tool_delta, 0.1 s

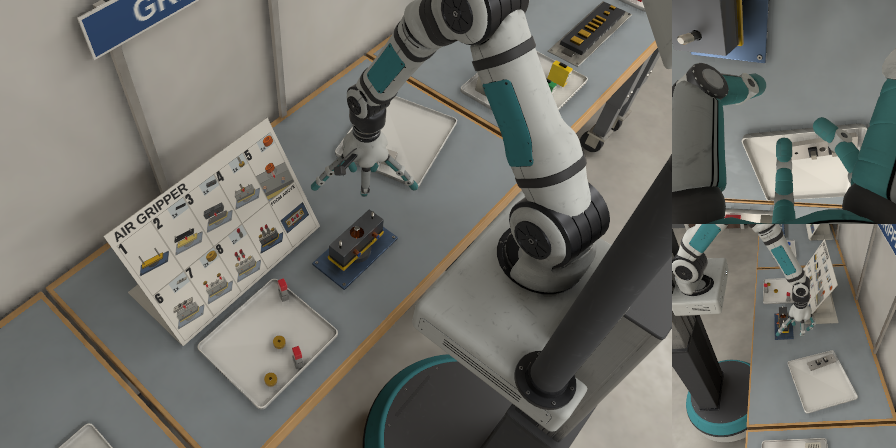R 71 1110 923, 0 100 0, 0 0 100, 62, tips 0 -39 146, 112 -37 129, 23 31 146, -23 32 147, -112 -37 129. Base. Camera 1217, 0 81 58, 100 -1 0

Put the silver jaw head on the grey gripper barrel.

R490564515499500517501t500500500i500500500m500500500r500501500l499500500 B500500500
